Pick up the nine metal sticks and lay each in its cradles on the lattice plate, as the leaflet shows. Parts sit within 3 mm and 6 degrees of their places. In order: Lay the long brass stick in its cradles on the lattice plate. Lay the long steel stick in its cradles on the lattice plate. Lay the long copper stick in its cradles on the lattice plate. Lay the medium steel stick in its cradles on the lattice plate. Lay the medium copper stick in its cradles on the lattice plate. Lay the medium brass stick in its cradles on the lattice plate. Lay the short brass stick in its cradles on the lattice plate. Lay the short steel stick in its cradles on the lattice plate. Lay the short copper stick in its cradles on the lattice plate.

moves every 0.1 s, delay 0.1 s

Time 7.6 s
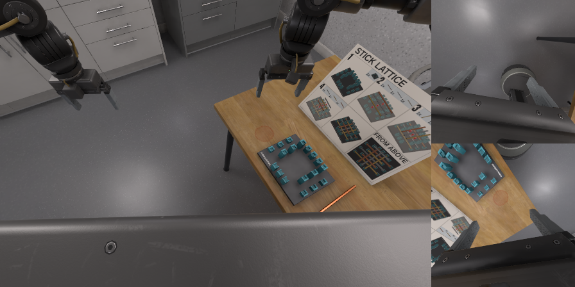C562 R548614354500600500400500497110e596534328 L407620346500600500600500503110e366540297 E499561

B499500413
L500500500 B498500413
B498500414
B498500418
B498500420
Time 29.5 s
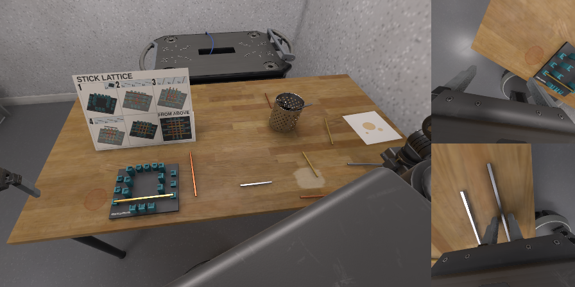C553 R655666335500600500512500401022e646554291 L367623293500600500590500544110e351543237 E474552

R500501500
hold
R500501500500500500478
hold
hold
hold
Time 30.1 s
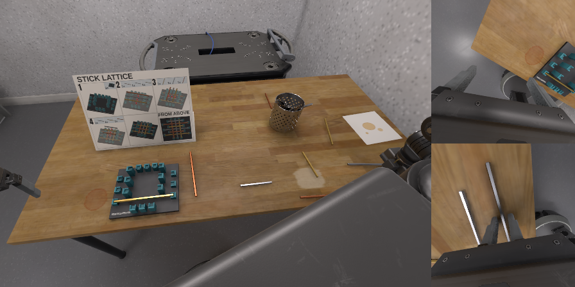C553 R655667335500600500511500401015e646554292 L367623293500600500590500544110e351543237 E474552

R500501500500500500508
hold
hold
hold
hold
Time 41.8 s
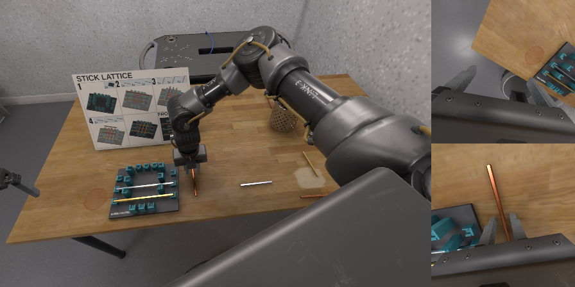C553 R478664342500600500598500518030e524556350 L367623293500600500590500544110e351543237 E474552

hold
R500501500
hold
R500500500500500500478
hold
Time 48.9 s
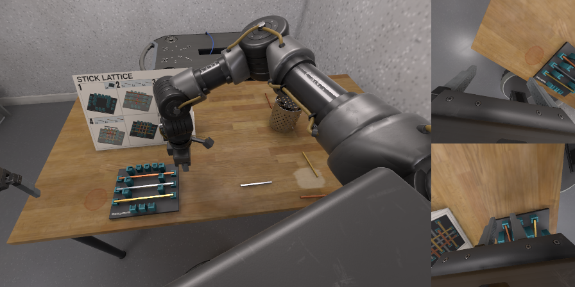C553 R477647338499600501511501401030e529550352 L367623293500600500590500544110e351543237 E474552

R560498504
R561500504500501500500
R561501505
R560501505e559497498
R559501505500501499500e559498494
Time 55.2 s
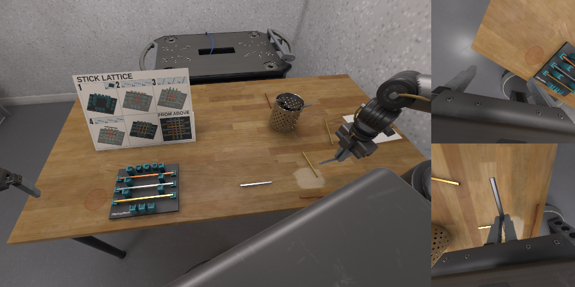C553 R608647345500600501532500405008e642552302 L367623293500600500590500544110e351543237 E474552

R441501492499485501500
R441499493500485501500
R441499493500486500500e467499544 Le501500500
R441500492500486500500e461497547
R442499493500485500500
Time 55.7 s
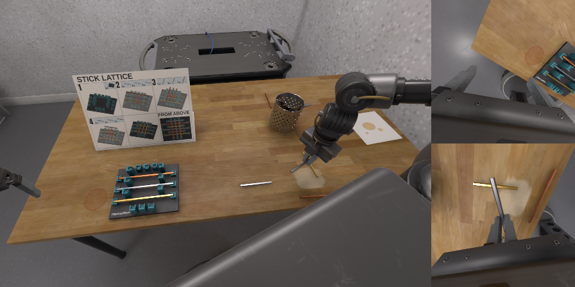C553 R581647342500600501553501415008e629553321 L367623293500600500590500544110e351543237 E474552

R442499492499485500500
R441499492499485500500
R440499491500485501500
R438498492500485501500e436502535
R438498492500486500500e432498532
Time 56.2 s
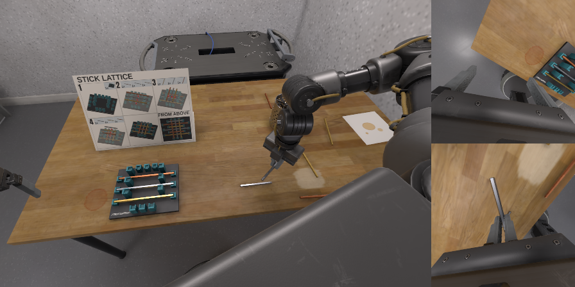C553 R549647337500600500575500434008e603554343 L367624293500600500590500544110e351544237 E474552

R438499492500486500500e428498526
R439500492500485500500e430496520
R441500493500485501500e435497513
R442498494500485501500
R442497494500485500500
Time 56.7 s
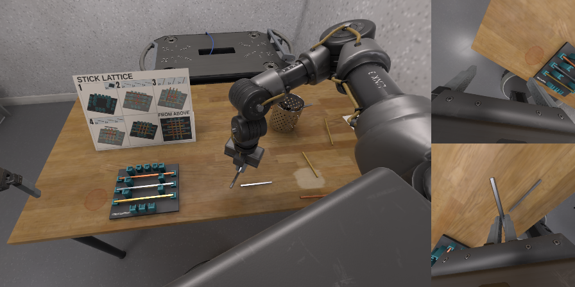C553 R518647333500600500589500455008e568553355 L367624293500600500590500544110e351544237 E474552

R442497493500486500500
R441499492500486500500
R441500492500485501500
R439500492500485501500e441498488
R439500493500485501500
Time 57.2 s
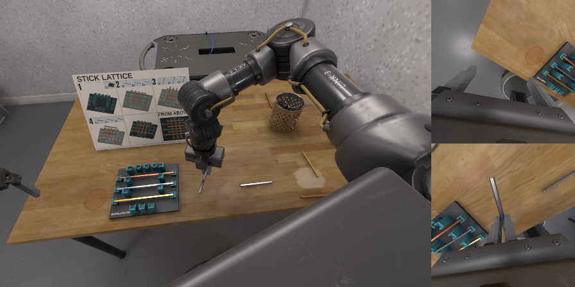C553 R489646330500600500598500479008e538553354 L367623293500600500590500544110e351543237 E474552

R440501494501486500500
R440502494501486500500
R440502494500487501500
R442503494500489501500
R446505493501492501500
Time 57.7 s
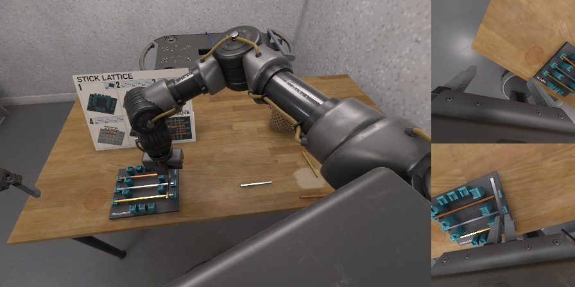C553 R459647326501600500600500503008e511553344 L367624293500600500590500544110e351543237 E474552

R453506493501495501500
R466510495
R480514498500499500500
R491515501
R498512502
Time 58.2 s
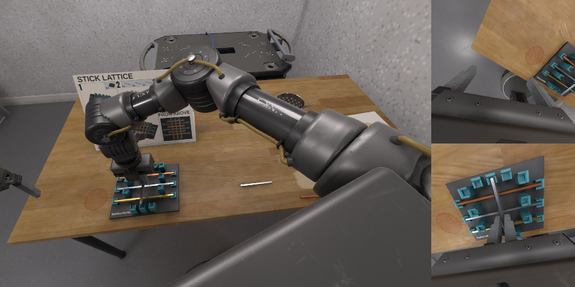C553 R438651323500600500599500512008e493557331 L367624293500600500590500544110e351543237 E474552

R501507501
hold
hold
R500502500
R500505501
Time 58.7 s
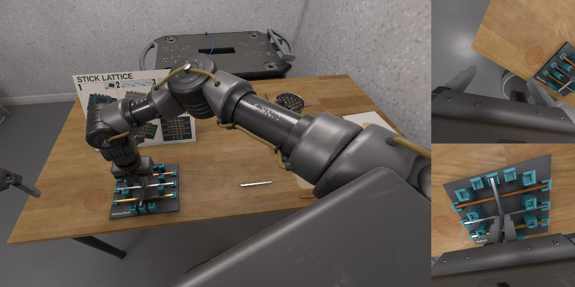C553 R437655324500600500599500512008e492559330 L367624293500600500590500544110e351543237 E474552

R501507501
R501506500
R500505500
R500504500500500500514
R500502500500500500508
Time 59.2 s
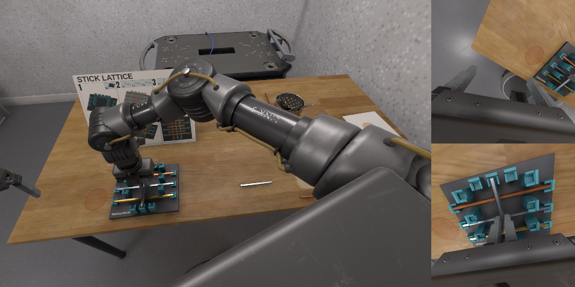C553 R437657324500600500599500512008e491561329 L367623293500600500590500544110e351544237 E474552

hold
hold
hold
R501500500
hold
hold
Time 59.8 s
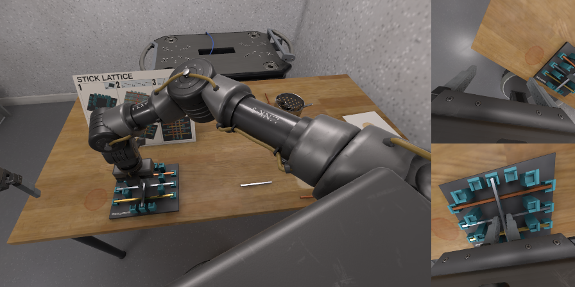C553 R437658324500600500599500512016e491561329 L367623293500600500590500544110e351544237 E474552

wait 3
R500494500
R501488501
R503481503e504484506
R508478506500501500514e509481510
R519479515500503500500
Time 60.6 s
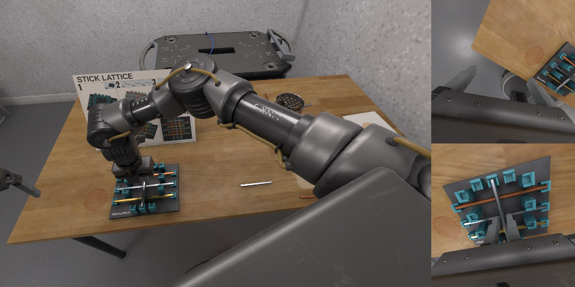C553 R438654324500600500599500512016e492558330 L367624293500600500590500544110e351543237 E474552

R532485523499506500500
R544492527499510500500
R551496526500514500500
R553499522500516500500
R554500519500517500500
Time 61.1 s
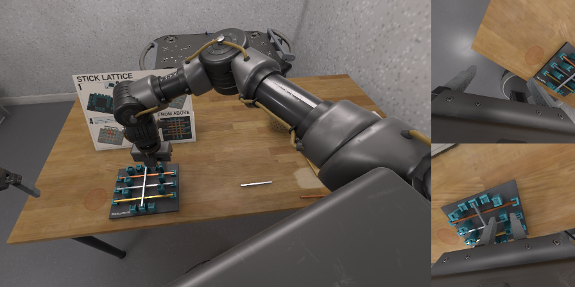C553 R454647334500600500600500499030e509553343 L367623293500600500590500544110e351543237 E474552

R557500516500518500500e554499522
R558500513500518500500e554497518
R560500510499518499500
R560499507499517499500
R560499504500517500500
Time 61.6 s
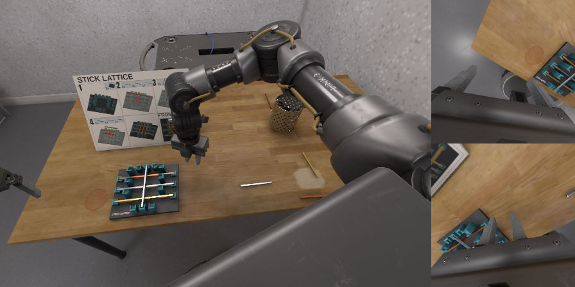C553 R482648342499600500595501469030e536553354 L367624293500600500590500544110e351544237 E474552

R559499501500517500500
R558499497500518500500
R558499495499518499500
R559500493499518499500e556499493
R559501492500517500500e557498489
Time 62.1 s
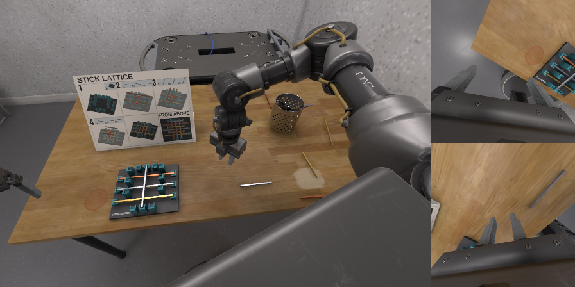C553 R512647343499600500581501441030e566554355 L367624293500600500590500544110e351544237 E474552

R558501489500517500500
R558501486500518500500
R558499486500518499500
R559500485499518499500
R557500484499517500500
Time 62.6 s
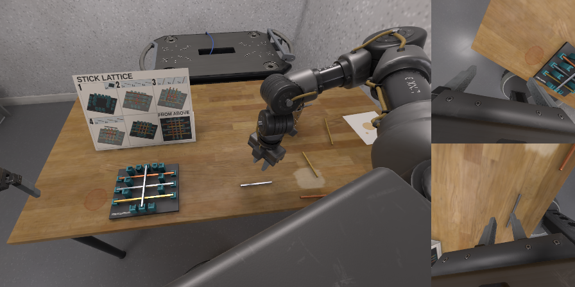C553 R542647337500600501559501419030e596553347 L367623293500600500590500544110e351543237 E474552

R555501482500517500500
R554501480500517500500
R554500479500518500500
R554502479500518500500
R554505479500517499500
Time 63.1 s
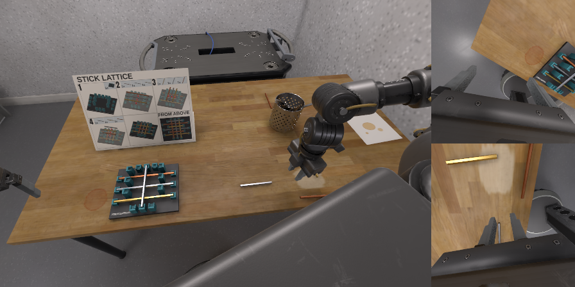C553 R567647329499600500535500406030e625554326 L367623293500600500590500544110e351543237 E474552

R552512479500514499500
R547518481500512500500
R536524486500508500500
R523526492500504500500
R511522497
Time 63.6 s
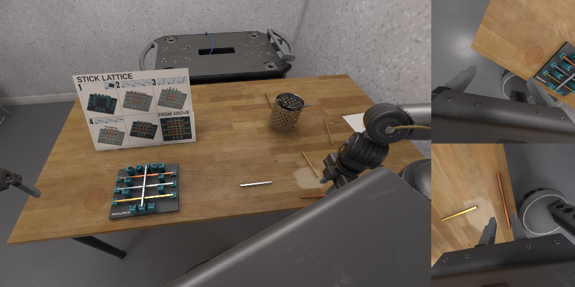C553 R594654319500600500509500400030e642552300 L367623293500600500590500544110e351544237 E474552

R504515500500501500500
R500507500
hold
R500500499
hold
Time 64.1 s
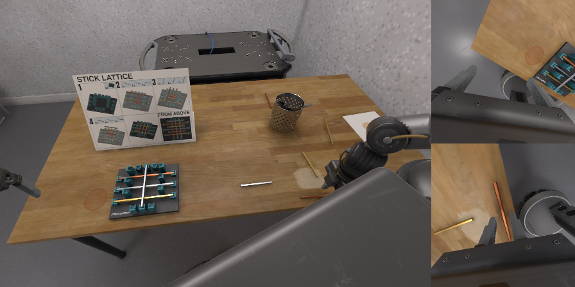C553 R597661318500600500507500400030e642553300 L367623293500600500590500544110e351543237 E474552

hold
R498505500
R497510499
R497513498
R498512499500500500492
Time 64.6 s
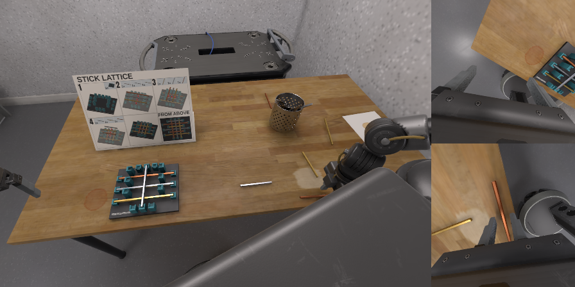C553 R596663318500600500507500400030e642553302 L367623293500600500590500544110e351543237 E474552

R499509499
R499505500
R499502500
hold
hold
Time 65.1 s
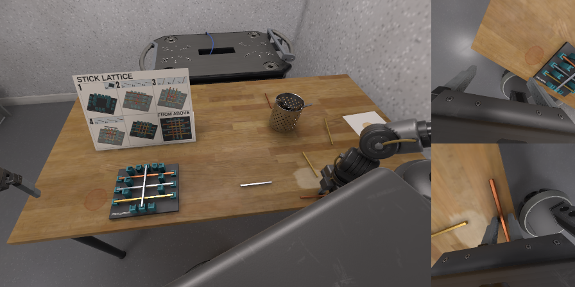C553 R596667317500600500507500400022e640555305 L367623293500600500590500544110e351543237 E474552

R500500500500500500478
hold
hold
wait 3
R500494500
R499487500
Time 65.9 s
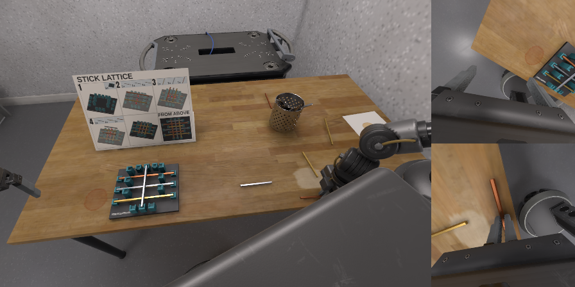C553 R596667317500600500507500400008e640555305 L367623293500600500590500544110e351543237 E474552

R495475500500499500500
R490465502500497500500
R477462507500494500500
R464466512500490499500
R451476515500486499500
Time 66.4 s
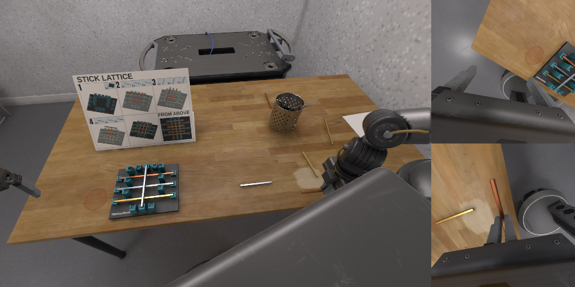C553 R591654319499600500511501401008e641553303 L367623293500600500590500544110e351544237 E474552

R445485517500484499500
R441494517499483500500
R442498517499482500500e444503560
R441500515500482500500e439499556
R441500514500482501500e435494548
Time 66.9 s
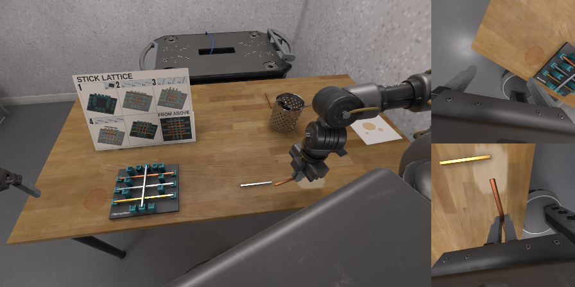C553 R565647326500600500537500407008e620556331 L367623293500600500590500544110e351543237 E474552

R441500513500483501500
R442500513500482500500
R441500511500482500500e434495528
R440500510500482500500e432490523
R440499509501483501500e435492516
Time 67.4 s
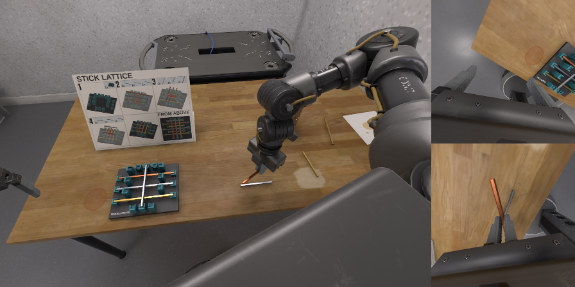C553 R535647333500600499564499424008e587554351 L367623293500600500590500544110e351543237 E474552

R439499507501483501500e437495511
R439499506500483501500e439499506
R438498505500482500500
R440498503500482500500
R440497500501482501500
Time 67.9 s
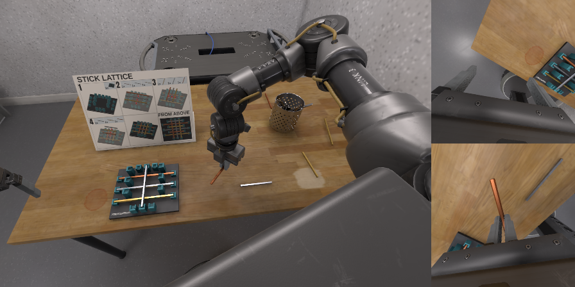C553 R504647337500600500584500446008e555552356 L367624293500600500590500544110e351544237 E474552

R440498498500482501500
R440499497500482500500
R441499495500483500500e443498485
R441498492501483501500e444495482
R440497489501482501500
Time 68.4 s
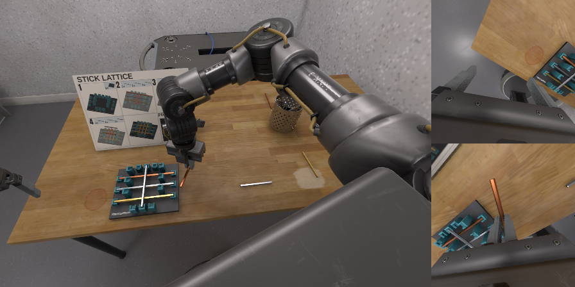C553 R474646336501600499597499475008e526551351 L367624293500600500590500544110e351543237 E474552

R440498487501482501500
R441500485500483500500
R442503484500485500500
R447505484500488501500
R453508484501492501500
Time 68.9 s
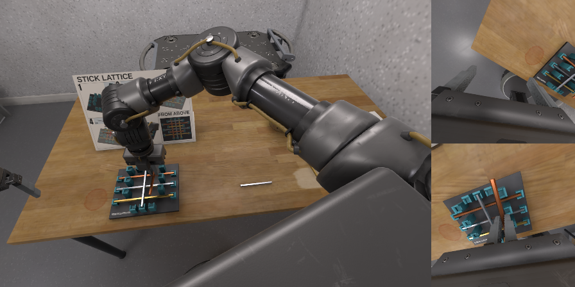C553 R445646329501600499600499505008e499551336 L367623293500600500590500544110e351543237 E474552

R467512488501496501500
R481515492
R493515497
R499513499
hold
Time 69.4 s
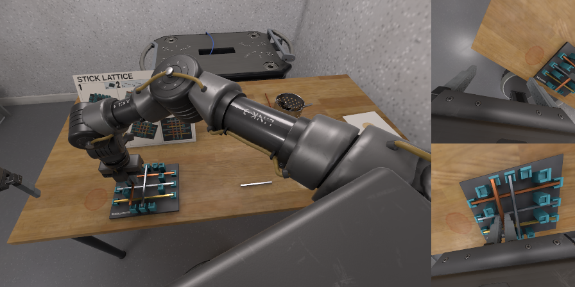C553 R429652323500600500599500512008e485557323 L367624293500600500590500544110e351543237 E474552

hold
hold
R501503500
R501507500
R501508500
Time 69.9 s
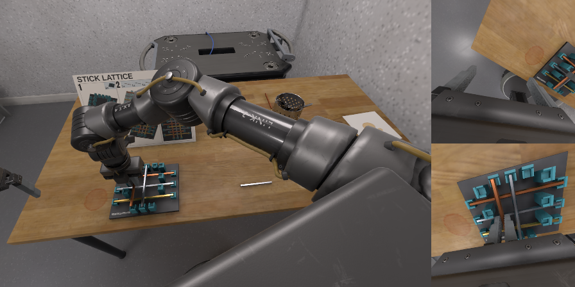C553 R429654323500600500599500512008e485559323 L367623293500600500590500544110e351543237 E474552

R500507500
R500504500
R500503500500500500514
R500502500500500500508
R500501500
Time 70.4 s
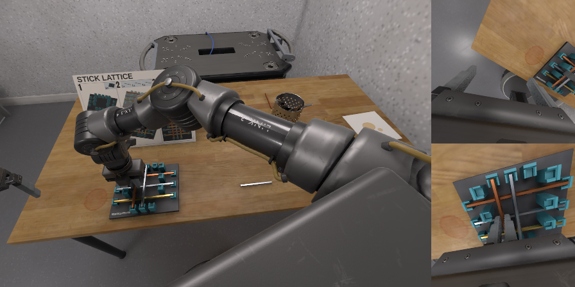C553 R429657323500600500599500512009e484561322 L367623293500600500590500544110e351543237 E474552

hold
hold
hold
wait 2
R500494500
R501488500
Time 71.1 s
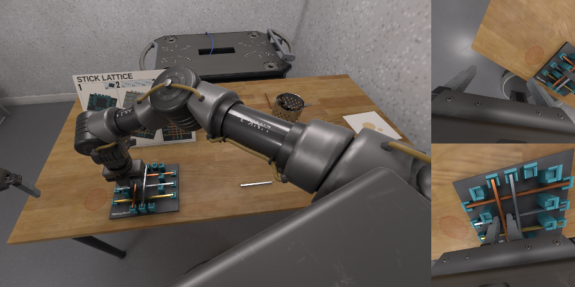C553 R429658323500600500599500512016e484561322 L367623293500600500590500544110e351543237 E474552

R502478501
R506472504500500500514
R516472510
R530478518500501500500
R543487524
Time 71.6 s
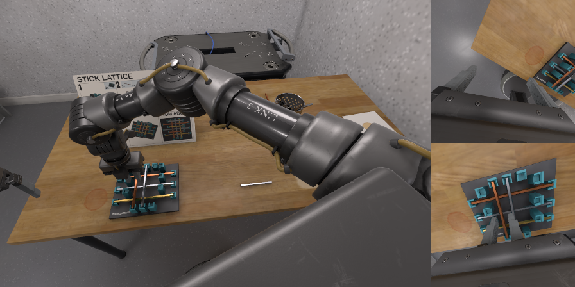C553 R432647325500600501599500512029e488553327 L367624293500600500590500544110e351544237 E474552

R551494526499501500500
R556499523499502499500
R557501519
R557501516500502500500
R557500514500502500500e553495524
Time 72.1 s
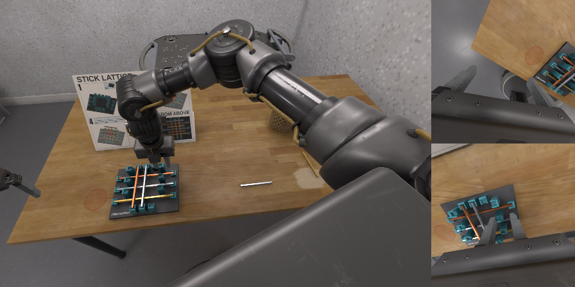C553 R457644336500600500600500510030e511550345 L367623293500600500590500544110e351543237 E474552

R559500511500502500500e554495520
R560500508499502499500e554496516
R561500505499503499500e556497513
R560499503e557496510
R559498503500502500500
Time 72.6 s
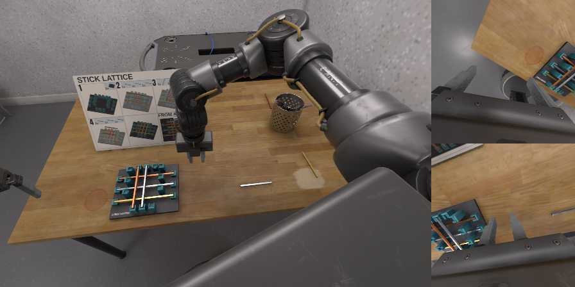C553 R486644342500600500600500506030e539548354 L367624293500600500590500544110e351544237 E474552

R559499502500502500500
R560501502500502499500
R561501502500502499500
R560501502500502499500
R559500502500502500500e561498486
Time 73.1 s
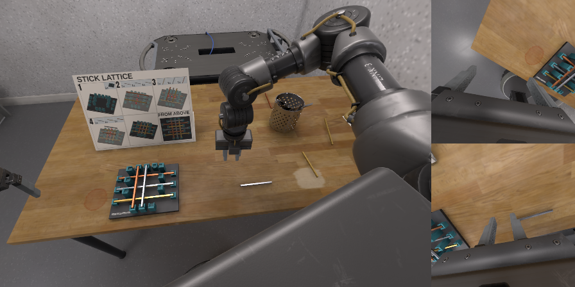C553 R516644343500600500600500503030e569547355 L367623293500600500590500544110e351543237 E474552

R560500503499502500500e561497482
R559499504500502500500
R559500506500503500500
R560503506
R560501509500502499500
